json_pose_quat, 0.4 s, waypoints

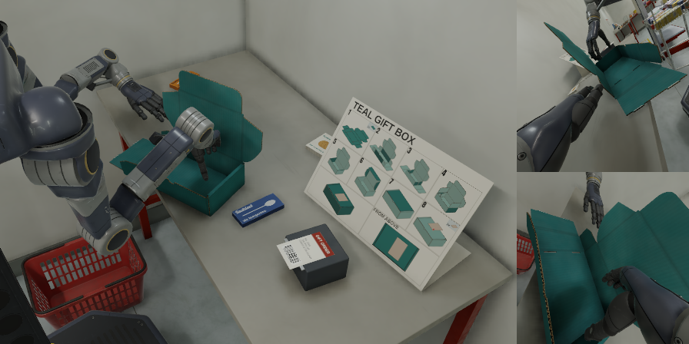R 471 -13 903, 11 -6 -99, 54 84 0, 90, tips 15 -6 124, 21 99 126, 4 99 125, -13 100 122, -28 100 105. L 485 352 829, 8 -30 -95, -27 91 -31, 30, tips 56 -104 74, 27 -143 97, 5 -153 102, -17 -145 97, -40 -120 89. Base. Camera -60 -914 1774, 47 59 -66, 78 -62 0
{"right": {"position": [0.471, -0.013, 0.903], "rotation": [0.059, 0.283, 0.957, -0.015], "gripper": 0.090, "thumb": [0.015, -0.006, 0.124], "index": [0.021, 0.099, 0.126], "middle": [0.004, 0.099, 0.125], "ring": [-0.013, 0.100, 0.122], "little": [-0.028, 0.100, 0.105]}, "left": {"position": [0.485, 0.352, 0.829], "rotation": [0.021, -0.139, 0.978, -0.154], "gripper": 0.030, "thumb": [0.056, -0.104, 0.074], "index": [0.027, -0.143, 0.097], "middle": [0.005, -0.153, 0.102], "ring": [-0.017, -0.145, 0.097], "little": [-0.040, -0.120, 0.089]}, "base": [0.000, 0.000, 0.000]}

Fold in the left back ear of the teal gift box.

{"right": {"position": [0.465, 0.007, 0.876], "rotation": [0.010, 0.382, 0.924, -0.005], "ring": [-0.013, 0.099, 0.121], "little": [-0.028, 0.099, 0.105]}, "left": {"position": [0.486, 0.352, 0.829], "thumb": [0.056, -0.104, 0.075], "middle": [0.004, -0.153, 0.102], "ring": [-0.017, -0.144, 0.098], "little": [-0.040, -0.123, 0.085]}}
